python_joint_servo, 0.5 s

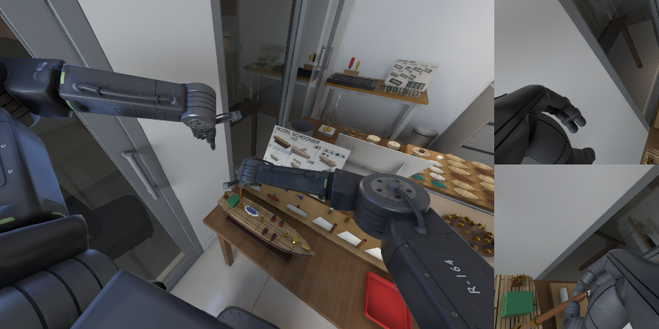R joints 83 -7 -105 75 48 -51 66, 516 203 1009, 5 4 -100, 81 58 7, 0, tips 14 29 90, 16 45 92, 5 37 54, -8 36 48, -18 34 44. L joints 140 56 -135 125 71 -81 108, 490 288 1202, 8 -1 -100, -74 -67 -5, 26, tips 12 -21 104, 19 -59 106, 6 -59 105, -8 -34 55, -18 -33 50. Torso joints 843. Base. Camera 132 32 1517, 67 25 -69, 35 -94 0
right.servo_j([1.444, -0.115, -1.825, 1.310, 0.840, -0.897, 1.150])
right.gripper.move(0.000)
right.move_thumb(0.014, 0.029, 0.090)
right.move_index(0.016, 0.045, 0.092)
right.move_middle(0.005, 0.037, 0.054)
right.move_ring(-0.008, 0.036, 0.048)
right.move_little(-0.018, 0.034, 0.044)
left.servo_j([2.446, 0.969, -2.355, 2.177, 1.230, -1.416, 1.886])
left.gripper.move(0.026)
left.move_thumb(0.012, -0.021, 0.104)
left.move_index(0.019, -0.059, 0.106)
left.move_middle(0.006, -0.059, 0.105)
left.move_ring(-0.008, -0.034, 0.055)
left.move_little(-0.018, -0.033, 0.050)
torso.move(0.843)
base.move(0.000, 0.000, 0.000)

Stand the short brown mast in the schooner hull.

right.servo_j([1.434, -0.110, -1.822, 1.308, 0.827, -0.892, 1.149])
right.move_thumb(0.015, 0.032, 0.088)
right.move_index(0.017, 0.041, 0.090)
right.move_ring(-0.008, 0.035, 0.049)
left.move_ring(-0.008, -0.034, 0.054)
